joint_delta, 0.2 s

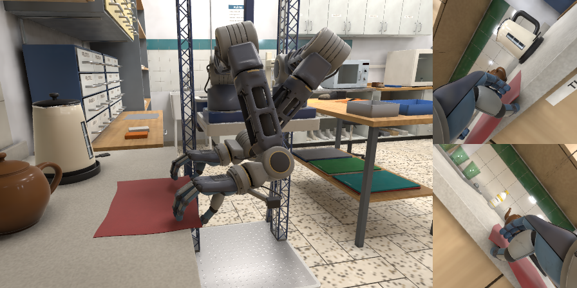R joints 9 74 12 80 78 -80 -28, 778 -338 7, 10 -60 -79, 14 -78 61, 32, tips 13 17 104, 18 61 105, 4 62 105, -10 60 102. L joints -7 79 40 101 -60 -39 -17, 556 -339 9, 5 -62 -78, -7 78 -62, 32, tips 13 -17 104, 18 -60 105, 4 -63 105, -10 -60 102. Torso joints 617. Camera 1283 -373 293, -95 18 -25, 19 98 -2

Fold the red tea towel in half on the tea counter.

R498496501504502497499493t500503500i500495500m500495500r500495500 L504495501506500500501493t500496500i500505500m500504500r500504500
